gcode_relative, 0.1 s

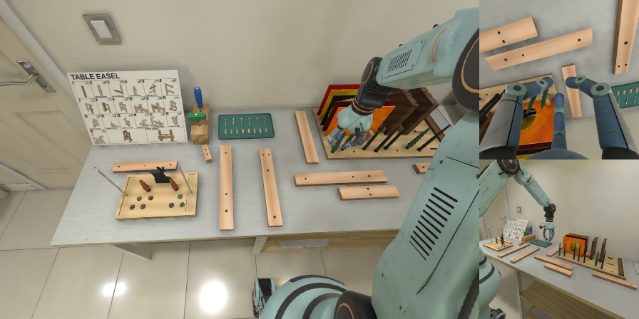R 482 -102 194, 0 1 -100, 63 78 1, 25, tips 0 -20 147, 18 10 146, -18 10 146. Base. Camera 40 213 742, 54 3 -84, 5 -100 0

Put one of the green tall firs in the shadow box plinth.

G91 G1 X15.6 Y-13.9 Z-1.3 A0.0 B-0.1 C-0.4 S24.6
